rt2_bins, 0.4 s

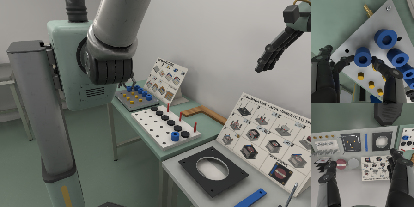R 402 -537 499, 0 0 -100, 0 100 0, 126, tips 0 -75 145, 23 74 147, 0 74 147, -23 74 147. L 466 624 55, 0 0 -100, 71 -70 0, 37, tips 0 30 145, 23 -78 145, 0 -25 146, -23 -78 145. Base. Camera -68 -729 622, 45 77 -45, 87 -50 1

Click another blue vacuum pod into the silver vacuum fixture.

0 128 128 128 128 128 128 0 128 128 128 128 128 128 128 128 128 128 128 128 128 128 120 128 128 128 210 128 128 128 128 128 128 128 128 128 128 128 128 128 128 128
